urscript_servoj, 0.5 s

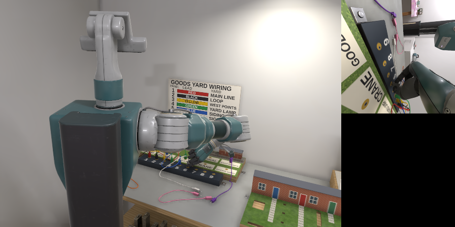R joints 74 46 -103 50 -32 92 -4, 544 -246 54, 27 68 -68, -93 36 -2, 0, tips 14 35 124, 16 56 126, 7 45 63, -10 43 56, -22 41 51. Torso joints 728. Camera -616 -199 675, 95 4 -30, 5 -100 2
servoj([1.2993, 0.8052, -1.7975, 0.8645, -0.5566, 1.6055, -0.0755])
rq_move(255)
set_thumb([0.014, 0.035, 0.124])
set_index([0.016, 0.056, 0.126])
set_middle([0.007, 0.045, 0.063])
set_ring([-0.010, 0.043, 0.056])
set_little([-0.022, 0.041, 0.051])
set_torso([0.728])

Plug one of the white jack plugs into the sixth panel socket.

servoj([1.2793, 0.7893, -1.7975, 0.8344, -0.5589, 1.6039, -0.0931])
rq_move(254)
set_thumb([0.017, 0.059, 0.115])
set_index([0.021, 0.032, 0.115])
set_middle([0.007, 0.044, 0.063])
set_little([-0.021, 0.041, 0.052])
